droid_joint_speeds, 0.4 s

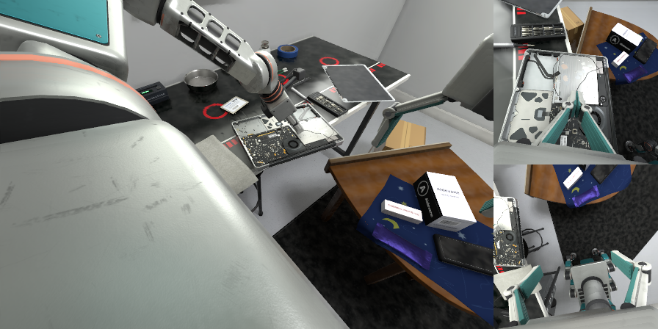R joints 132 4 -94 88 -97 108 -131, 493 47 254, 0 0 -100, 0 -100 0, 144. L joints -35 118 22 117 74 -28 48, 625 379 41, 54 -23 -81, -40 -92 -1, 0. Torso joints 179. Camera 165 61 505, 38 50 -78, 80 -61 0

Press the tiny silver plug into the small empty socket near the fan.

[-0.06, -0.01, -0.03, -0.02, 0.00, -0.03, -0.01, 0.00, -0.45, -0.23, 0.39, 0.14, -0.75, -0.25, 0.79, 1.00, 0.014]
